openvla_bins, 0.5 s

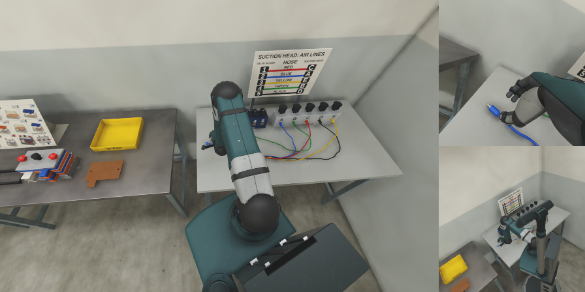R -54 -34 1071, -30 30 90, 8 -94 34, 33, tips 15 23 124, 24 71 125, 6 70 125. Base. Head -27 56. Camera 935, 0 -57 -82

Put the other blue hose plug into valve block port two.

113 131 159 81 134 118 86 128 125 128 128 129 128 128 130 128 128 128 128 128 128
